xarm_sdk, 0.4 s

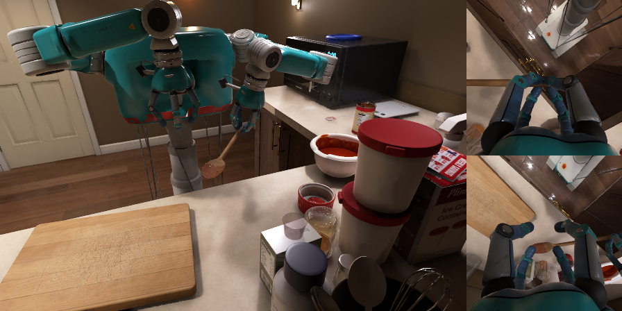R 471 -60 230, 0 0 -100, 9 100 0, 47, tips 0 -30 123, 30 0 123, 0 30 123, -30 0 123. L 380 136 146, -18 -23 -96, -97 -11 21, 11, tips 0 10 122, 12 0 123, 0 -14 123, -14 0 123. Camera 1084 -129 464, -83 28 -48, 33 94 -3
right.set_servo_cartesian([471.5, -60.3, 230.1, 179.9, -0.2, 174.9])
right.set_gripper_position(317)
right.move_thumb(0.0, -30.4, 123.4)
right.move_index(30.1, 0.0, 123.4)
right.move_middle(0.0, 30.1, 123.4)
right.move_ring(-30.0, 0.0, 123.2)
left.set_servo_cartesian([380.5, 136.3, 146.4, 167.7, -11.9, -81.1])
left.set_gripper_position(71)
left.move_thumb(0.0, 9.7, 121.9)
left.move_index(11.5, 0.0, 122.6)
left.move_middle(0.0, -14.3, 123.3)
left.move_ring(-14.2, 0.0, 123.0)

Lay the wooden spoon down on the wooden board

right.set_servo_cartesian([479.1, -13.9, 201.9, 179.9, -0.2, 174.9])
right.move_index(30.4, 0.0, 123.5)
right.move_middle(0.0, 30.4, 123.5)
right.move_ring(-31.0, 0.0, 123.5)
left.set_servo_cartesian([389.6, 102.7, 142.9, 175.5, -7.5, -92.9])
left.set_gripper_position(0)
left.move_thumb(0.0, -18.9, 98.1)
left.move_index(-26.9, 0.0, 83.7)
left.move_middle(0.0, 26.5, 83.5)
left.move_ring(26.5, 0.0, 84.1)
